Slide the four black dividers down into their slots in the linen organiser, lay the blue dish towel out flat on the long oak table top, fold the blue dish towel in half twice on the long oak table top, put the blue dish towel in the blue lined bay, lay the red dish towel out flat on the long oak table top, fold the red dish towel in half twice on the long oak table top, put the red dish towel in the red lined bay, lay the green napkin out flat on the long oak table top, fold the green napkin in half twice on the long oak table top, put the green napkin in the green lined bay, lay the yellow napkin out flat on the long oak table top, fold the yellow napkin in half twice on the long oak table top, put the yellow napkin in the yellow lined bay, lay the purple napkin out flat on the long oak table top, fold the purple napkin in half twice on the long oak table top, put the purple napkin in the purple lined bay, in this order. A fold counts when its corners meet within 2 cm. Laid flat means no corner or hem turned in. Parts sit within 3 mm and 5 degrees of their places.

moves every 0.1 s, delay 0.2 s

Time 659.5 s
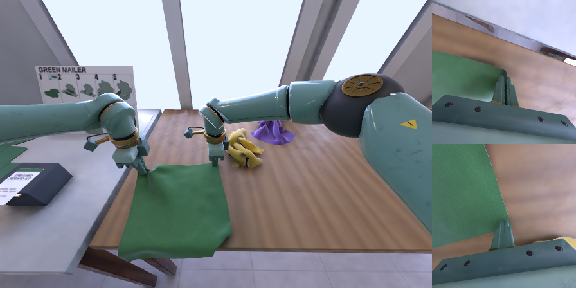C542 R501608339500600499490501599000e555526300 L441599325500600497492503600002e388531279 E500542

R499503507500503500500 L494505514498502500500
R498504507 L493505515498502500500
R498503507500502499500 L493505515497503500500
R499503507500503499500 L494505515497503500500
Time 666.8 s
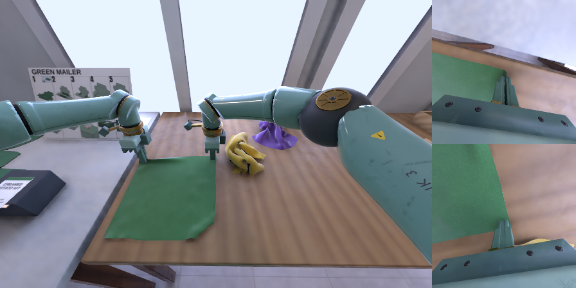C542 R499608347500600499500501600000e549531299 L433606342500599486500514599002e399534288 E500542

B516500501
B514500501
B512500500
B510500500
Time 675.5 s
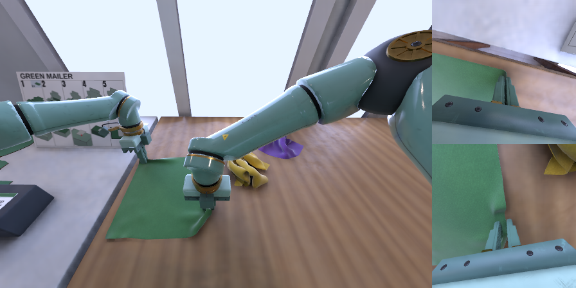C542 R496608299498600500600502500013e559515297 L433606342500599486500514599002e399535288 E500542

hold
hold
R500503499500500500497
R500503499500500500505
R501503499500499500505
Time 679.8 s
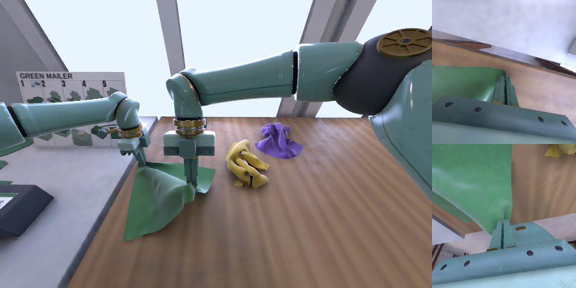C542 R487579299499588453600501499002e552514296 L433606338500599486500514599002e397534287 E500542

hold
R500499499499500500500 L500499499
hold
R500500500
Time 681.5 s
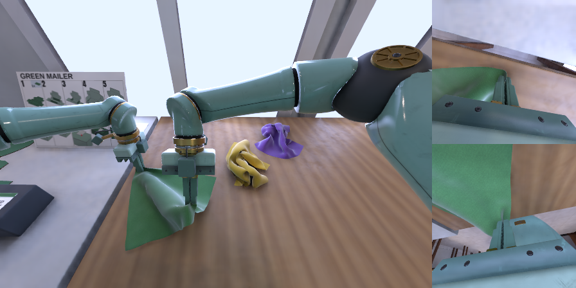C542 R488585288499585447600501499002e555518298 L434606332500599486500514599002e392534283 E500542

R502518516505500500500 L499500512
R502517518507500500500 L498500514
R502515518509500500500 L498500515501500500500
R501514517510500500500e497497499 L499499515
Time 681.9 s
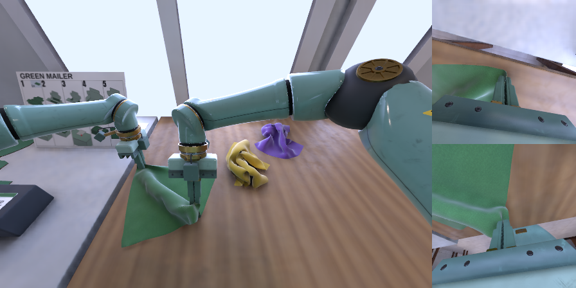C542 R489593293499587451600500499002e554522298 L433606336500599485500515599002e394534285 E500542

R502514517512500500500 L499498514502500500500
R502512517513500500500 L498499514
R503511517513500500500 L498499513502500500500
R503510515512500500500 L500499512
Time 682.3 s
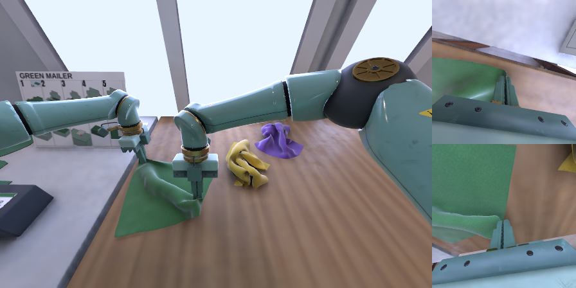C542 R489599301499594466600501500002e553521298 L433606343500599487500513599002e398535288 E500542

R503508510509500500500 L500499509502500500500
R502505506506500500500 L499500506
R500502503
L500499500
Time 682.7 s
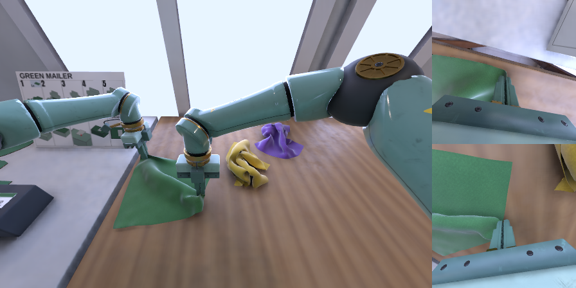C542 R491604307499598481600501500002e554520298 L432606347500599489500511599002e401535290 E500542

hold
hold
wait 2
R501499499500500500540
R501499499500500500540
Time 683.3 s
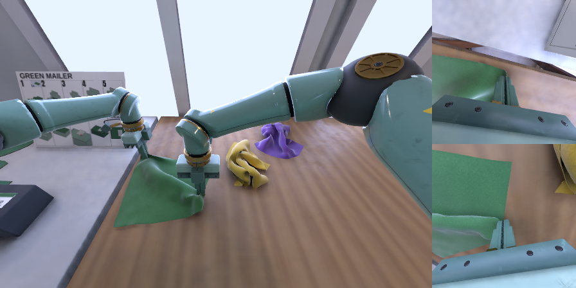C542 R490604308499598482600501500002e554520298 L432606348500599489500511599002e402535290 E500542

R500499499500500500524
hold
hold
R500500500
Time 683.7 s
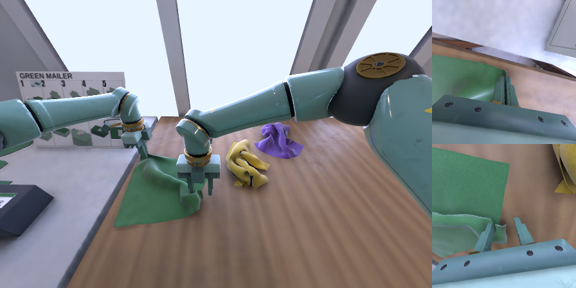C542 R491604307499598482600501500044e554520298 L432606348500599489500511599002e402535290 E500542

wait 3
R500496499501500500500
R501492499502500500500
R501485500504500500500
R500480501505499500500
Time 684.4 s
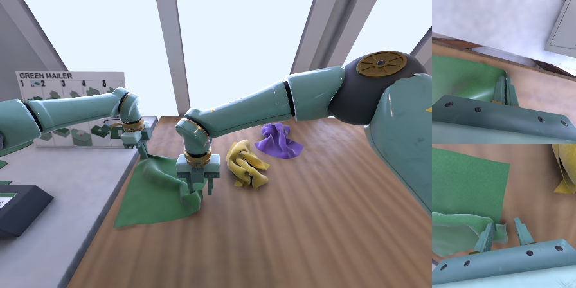C542 R491603307499598483600501500044e554519298 L432606348500599489500511599002e402535290 E500542

R500482504504496500500
R501486507503493500500
R501491507502488501500
R501495506501484501500
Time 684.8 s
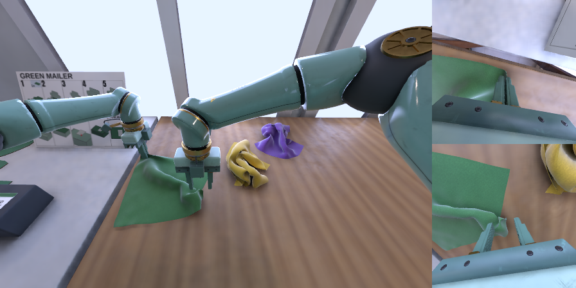C542 R491596309500599489600501504044e555514296 L432606348500599489500511599002e402535290 E500542

R501497506501483501500
R501498507502483501500
R501498508502482501500
R501499508501482501500
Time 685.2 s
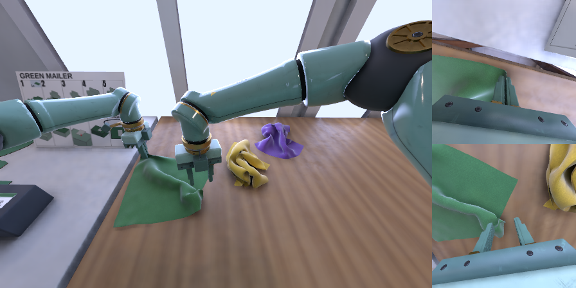C542 R491594312501600491596502527044e555513296 L432606348500599489500511599002e402535290 E500542

R501499508501483501500
R501499509501483501500
R501499509502483501500
R501499508502483501500
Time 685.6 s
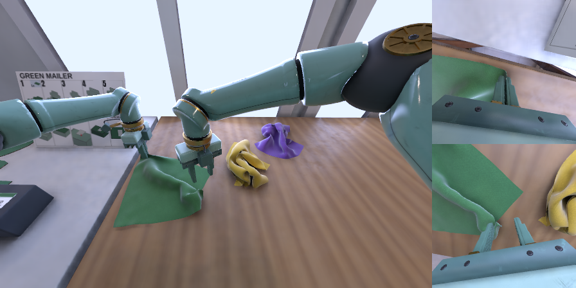C542 R492594316501600493585503552044e555513296 L432606348500599489500511599002e402535290 E500542

R500499508502482501500
R500499508501482501500
R501499507501483501500
R501498508501483501500
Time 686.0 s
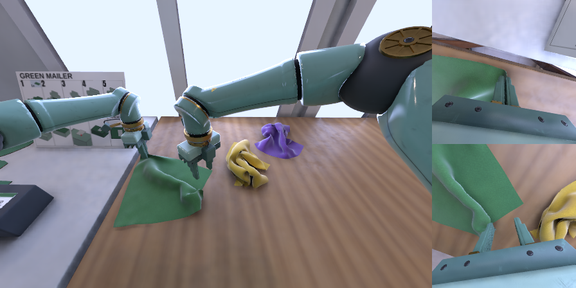C542 R492593320501600496568502573044e554514296 L432606348500599489500511599002e402535290 E500542

R500498508502483501500
R500499507502483501500
R501499507501483501500
R501498508501484501500
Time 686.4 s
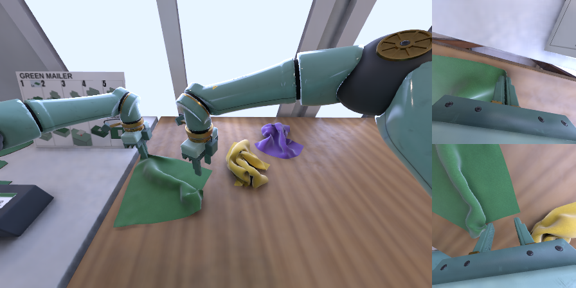C542 R492593323501600498547502588044e554514296 L432606348500599489500511599002e402535290 E500542

R501498506501489500500
R500499503501493500500
hold
hold
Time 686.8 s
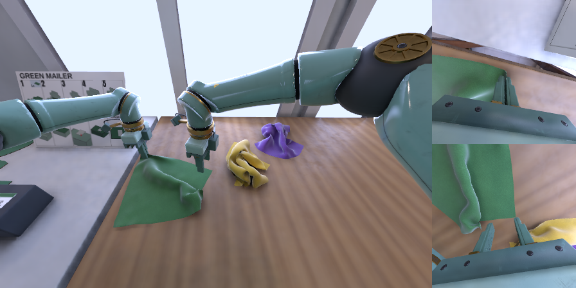C542 R492593326500600499528501596044e554515296 L432606348500599489500511599002e402535290 E500542

R500499499500500500500
hold
R500500500
R500504501500501500500
R500509503500503500500
R500516505499505500500
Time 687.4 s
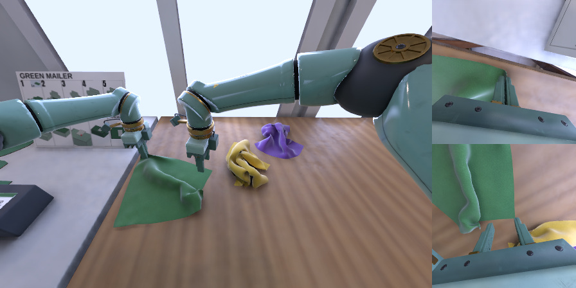C542 R492593327500600499526501597044e554515297 L432606348500599489500511599002e402535290 E500542

R500523506499507501500
R499526505500506501500
R499525504500504500500
R500519502500502500500
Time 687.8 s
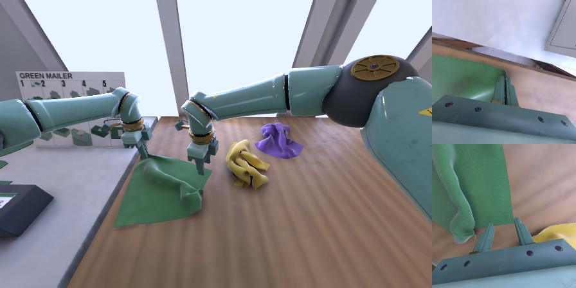C542 R492601329499600498534502594044e553520298 L432606348500599489500511599002e402535290 E500542

R501511500
R500505500
hold
hold
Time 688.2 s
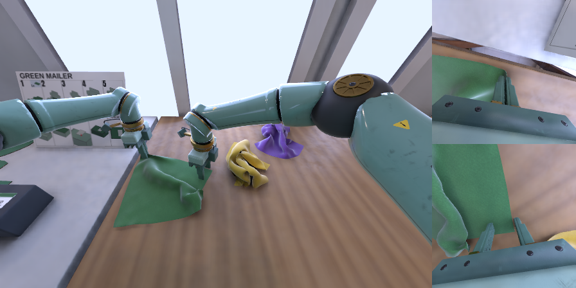C542 R492608330499600498537502593044e552526299 L432606348500599489500511599002e402535290 E500542

hold
R500502499500500500497
R500502500500500500508
R500503500501500500497
hold
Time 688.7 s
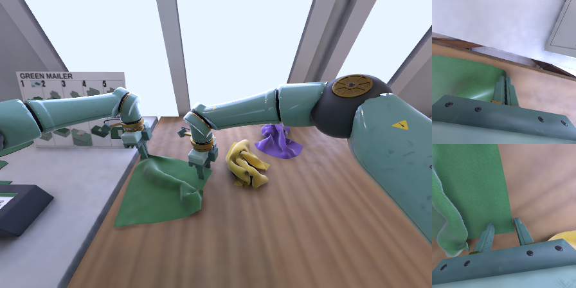C542 R492608330499600497537503593041e551526299 L432606348500599489500511599002e402535290 E500542

hold
R501503500500500500497
hold
R501503500501500500497
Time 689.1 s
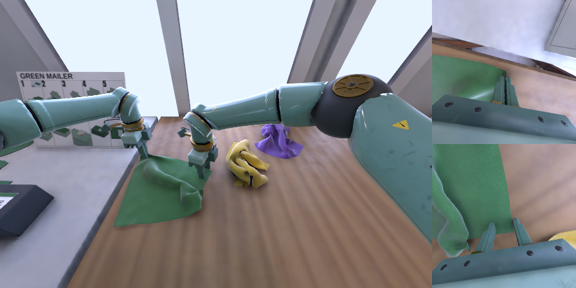C542 R492608330499600498537503593038e551526299 L432606348500599489500511599002e402535290 E500542

hold
R500503500500500499497
hold
R501503500501500500497
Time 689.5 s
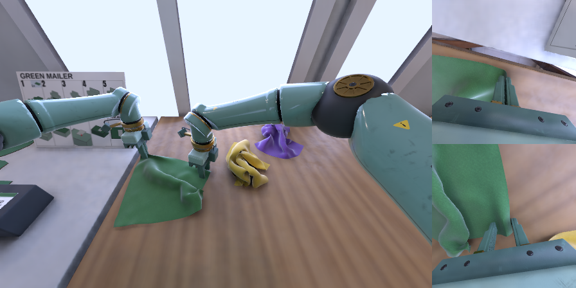C542 R492608330499600498537503593032e552526299 L432606348500599489500511599002e402535290 E500542

hold
R501503501501500500497
hold
R501503500500499499497
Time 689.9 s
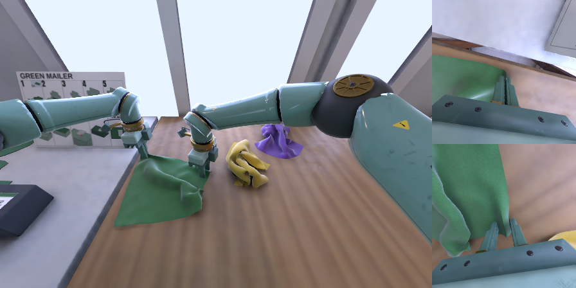C542 R492608330499600497537503593027e552526299 L432606348500599489500511599002e402535290 E500542

hold
R501503500501500500497
hold
R501503500500500500497
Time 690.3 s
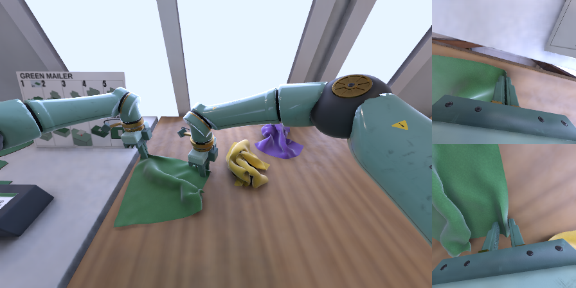C542 R492608330499600497537503593022e551526299 L432606348500599489500511599002e402535290 E500542

hold
R500503500501500500497
hold
R501503500500500499497
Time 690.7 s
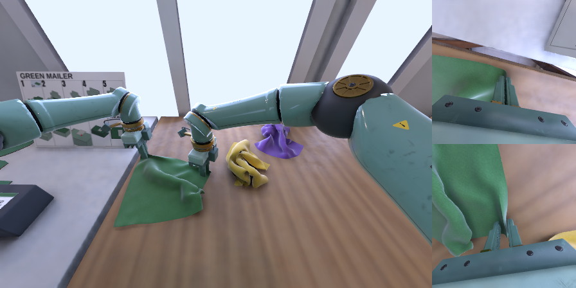C542 R492608330499600497537503593016e552526299 L432606348500599489500511599002e402535290 E500542

hold
R501503500500499500497
hold
R501503500501500500497
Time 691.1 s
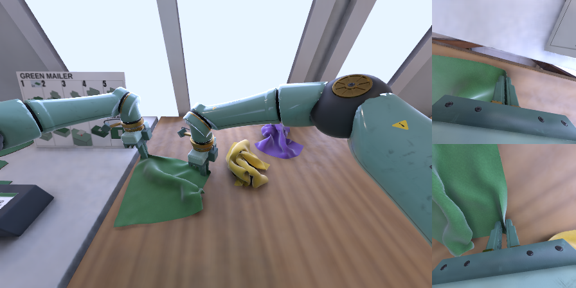C542 R492608330500600497537503593011e551526299 L432606348500599489500511599002e402535290 E500542

hold
hold
R500503500
hold
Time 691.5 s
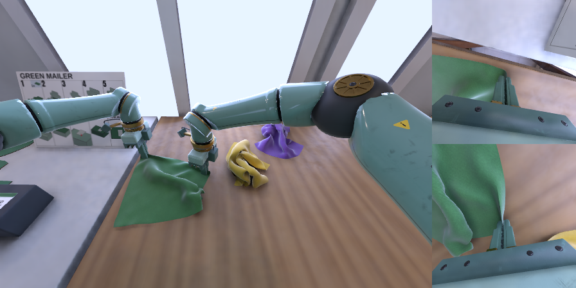C542 R492608330499600498537502593002e552526299 L432606348500599489500511599002e402535290 E500542

R501503500500500500508
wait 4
R500503500500499500490
hold
hold
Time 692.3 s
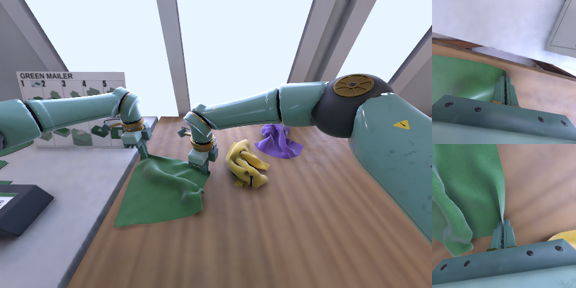C542 R492608330499600498537502593002e552526299 L432606348500599489500511599002e402535290 E500542

hold
hold
R502499502500498500500 L501497498501500500500
R503495504501494500500 L502493495
R506486507501490500500 L504487490503500500500
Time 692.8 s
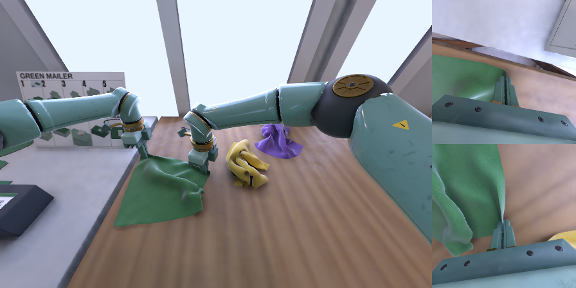C542 R492608330499600497536503593002e552526299 L432606348500599489500511599002e402535290 E500542

R508478509501486500500 L506482486504500500500
R509474509501483500500 L506479484504500500500
R508473508501483499500 L506478483504500500500
R507471504501486499500 L505475482504500500500
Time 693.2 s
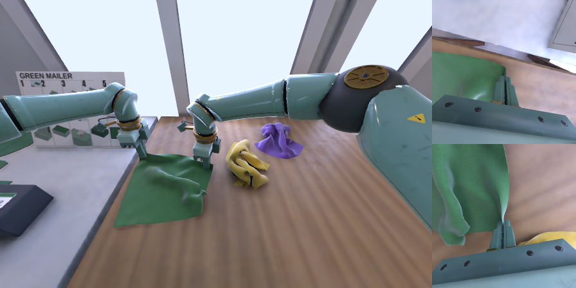C542 R495601334499600499520501598002e553523299 L434600343500600495500505600002e397532287 E500542

R506469498501490500500 L504471481504500500500
R504466490502494500500 L502467479503500500500
R502464483503498500500 L500464477502500500500
R501462480503500500500 L499462476502500500500
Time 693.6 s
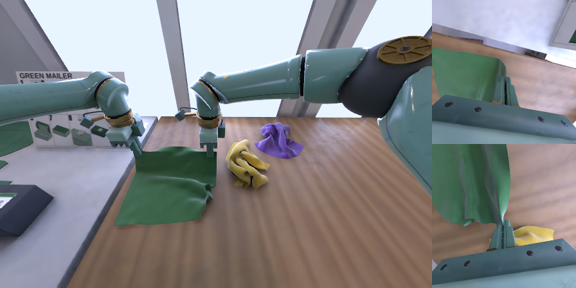C542 R498588334500600501501499600002e556516297 L436588335500600501500499600002e390526281 E500542

R501461478502500499500 L499461475502500500500
R502462477502500499500e507470484 L500462476502500500500
R501462476503500500500 L501462477502500500500
R501463474 L501462476502500500500
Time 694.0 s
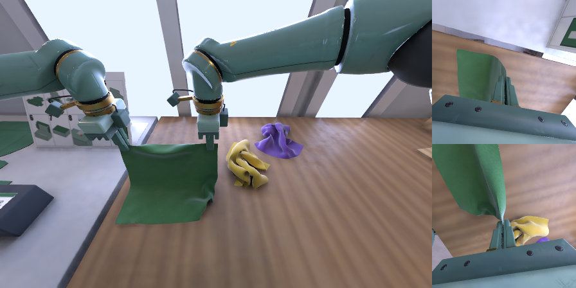C542 R498572326500600505500495600002e561504292 L436572325500600506500494600002e385520272 E500542

R501465473502500500500 L500463475502501500500
R500466472 L499465473
R499467471501500499500 L500466471501500500500
R499467471501500499500 L501467471
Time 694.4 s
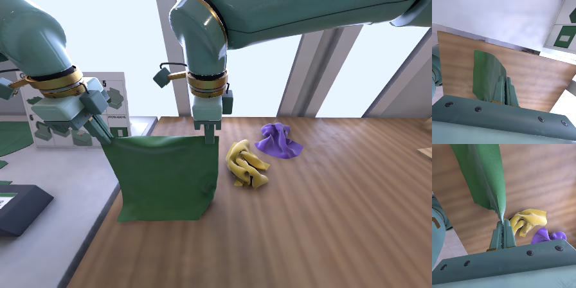C542 R498556315500600510500490600002e565492285 L436556315501600510500490600002e381514265 E500542

R499467470501500500500 L501468471501500501500
R499468471502500500500e505487486 L502469471501500501500
R499471472e505494493 L502471472501500500500
R500479479e504499499 L500478478e498496492
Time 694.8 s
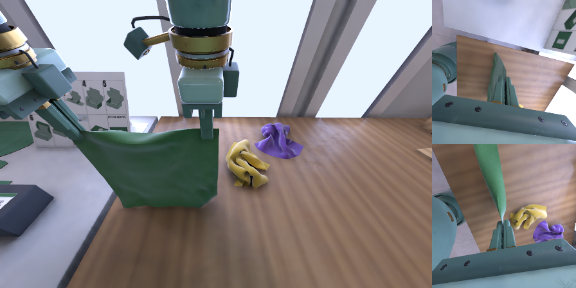C542 R498542302500599512500488599002e567483277 L436542302500599512500488599002e379509258 E500542

R500487488500500500500e502500499 L500485486500500500500
R500494495 L500493494
hold
hold
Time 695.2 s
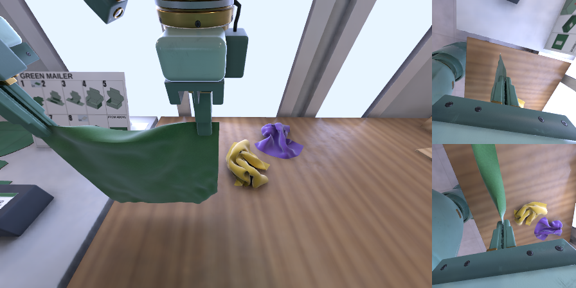C542 R498534295500599513500487599002e569481275 L436534294500599514500486599002e378506254 E500542

hold
hold
hold
hold
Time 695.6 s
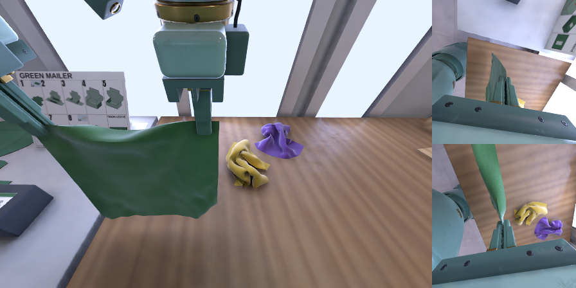C542 R498533294500599513500487599002e569481274 L436534294500599513500487599002e378506253 E500542

R500500500
hold
hold
hold
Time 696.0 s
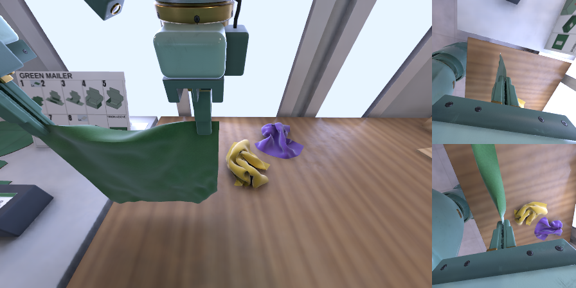C542 R498533294500599513500487599002e569481274 L436534294500599513500487599002e378506253 E500542

hold
hold
hold
hold
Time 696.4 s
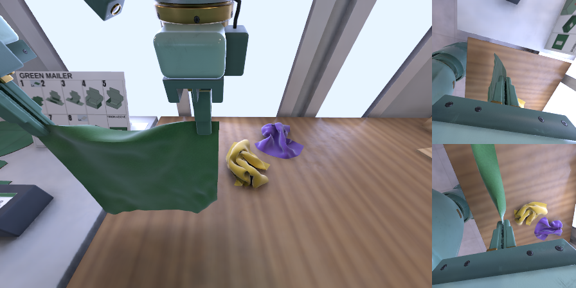C542 R498533294500599513500487599002e569481274 L436534294500599513500487599002e378506253 E500542

hold
hold
hold
hold
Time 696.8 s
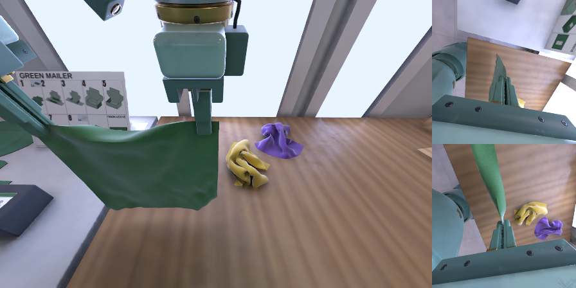C542 R498533294500599513500487599002e569481274 L436534294500599513500487599002e378506253 E500542

hold
R500499501499500500500 L501499500
R500499502496500500500 L501499501
R500500503492500500500 L500499503
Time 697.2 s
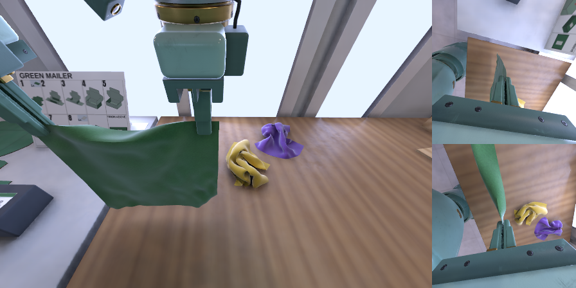C542 R498533295500599513500487599002e569481274 L436534294500599513500487599002e378506253 E500542

R500500505488500500500 L500500505
R500500506486500500500 L500500506
R500500506486500500500 L500499507
R500500506487500500500 L500499506501500500500
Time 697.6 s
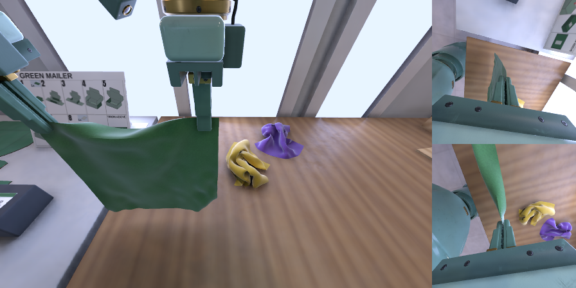C542 R498533296500600499500501600002e568484277 L436533296500599513500487599002e379506254 E500542

R500500505488500500500 L500500505
R500501503490500500500 L500500504
R500500502494500500500
R500500501497500500500 L500499500
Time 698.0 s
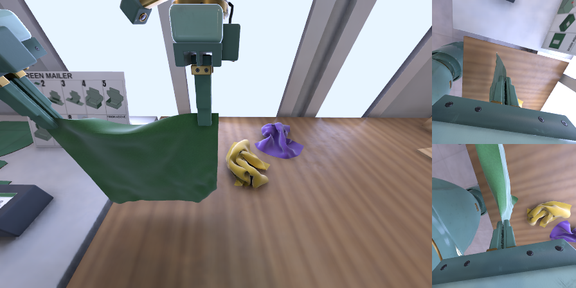C542 R498533299500598479500521598002e564487281 L436534299500599514500486599002e379505255 E500542

hold
hold
hold
hold
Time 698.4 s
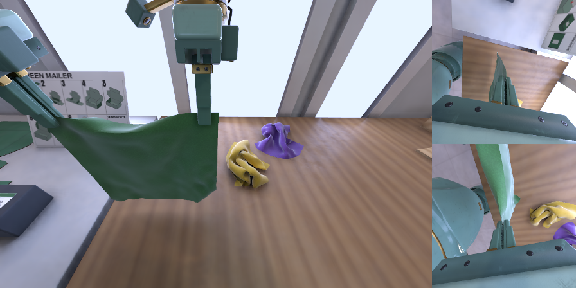C542 R498534300500597475500525597002e563489282 L436533299500599514500486599002e379505255 E500542

hold
hold
hold
hold
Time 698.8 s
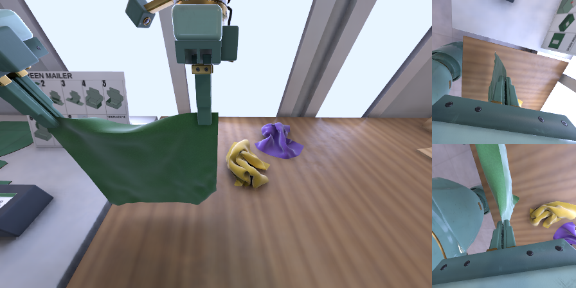C542 R498534300500597475500525597002e563489282 L436533299500599514500486599002e379505255 E500542

hold
hold
hold
B500499500
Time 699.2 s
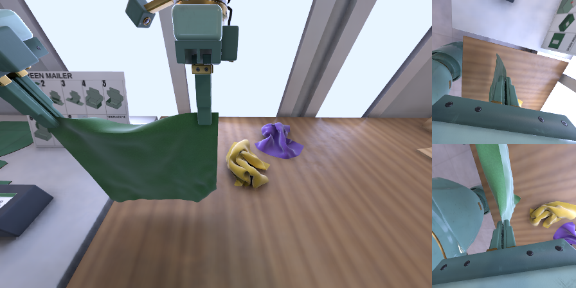C542 R498534300500597475500525597002e563489282 L436533299500599514500486599002e379505255 E500542

B500496500
B499489500
B498482500
B497476500
